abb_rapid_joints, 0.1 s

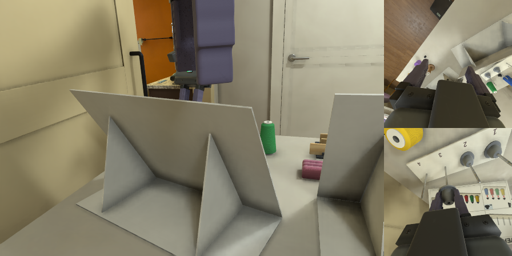R joints -14 100 -54 107 -5 7 -128, 246 -500 157, 25 28 -93, -73 68 0, 31. L joints 116 -4 -122 117 -49 9 -153, 319 -26 330, 0 0 -100, 0 -100 0, 94. Torso joints 739. Base. Camera 382 242 355, -18 -93 -31, -98 21 -6
T_ROB_R: MoveAbsJ [-13.7,99.6,-53.8,107.1,-5.0,7.4,-128.3], vmax, fine, tool0;
T_ROB_R: g_MoveTo 30.9;
T_ROB_L: MoveAbsJ [116.0,-3.7,-122.2,117.1,-49.0,9.2,-153.4], vmax, fine, tool0;
T_ROB_L: g_MoveTo 94.0;
Set_torso [739.2];
Set_base [0.0,0.0,0.0];

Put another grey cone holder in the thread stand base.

T_ROB_R: MoveAbsJ [-13.9,97.0,-53.1,105.2,-6.1,7.0,-129.6], vmax, fine, tool0;
T_ROB_R: g_MoveTo 0.3;
Set_base [-0.1,0.1,0.0];
